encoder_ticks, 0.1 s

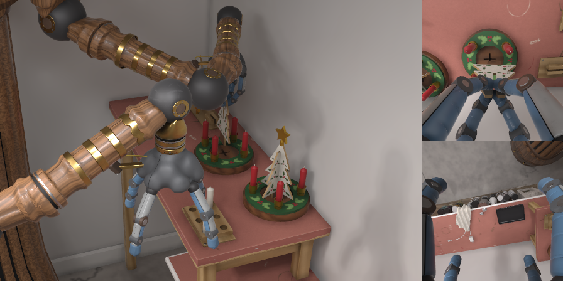R joints 23 73 -66 98 75 -115 -22, 677 -41 342, 0 0 -100, 0 100 0, 195, tips 0 -110 179, 109 0 179, 0 109 179, -109 0 179. L joints 5 75 89 117 -77 -97 -113, 333 693 222, 0 0 -100, -99 -15 0, 6, tips 0 14 177, 11 3 178, -2 -12 177, -13 -1 177. Torso joints 459. Base. Camera 1312 -848 1147, -48 72 -51, 82 57 3
2313,2876,1299,3168,2898,735,1797,195,0,-110,179,109,0,179,0,109,179,-109,0,179,2105,2905,3064,3384,1171,940,762,6,0,14,177,11,3,178,-2,-12,177,-13,-1,177,459,0,0,2048

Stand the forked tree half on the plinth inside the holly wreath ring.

2312,2876,1299,3168,2898,735,1798,195,0,-110,179,109,0,179,0,109,179,-109,0,179,2095,2899,3075,3377,1183,945,777,0,0,-1,168,-12,-5,163,4,10,162,8,6,163,459,0,0,2048
